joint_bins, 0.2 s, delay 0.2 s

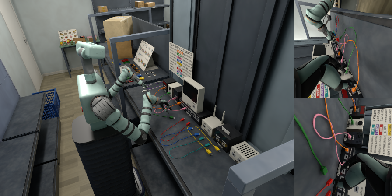R joints 31 13 -35 112 22 -110 25, 494 -107 70, 42 -57 -71, 80 60 0, 18, tips 13 18 104, 13 61 105, 5 37 62. L joints 12 23 11 130 82 -106 -36, 436 259 116, 67 17 -72, -25 97 0, 14, tips 13 -21 104, 13 -58 105, 5 -37 62. Torso joints 387. Base. Camera -10 -1087 882, 27 80 -53, 93 -36 -7

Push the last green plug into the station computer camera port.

126 133 128 129 132 138 125 57 128 128 128 128 128 128 128 128 128 128 128 128 128 128 128 128 46 128 128 128 128 128 128 128 128 128 128 128 128 128
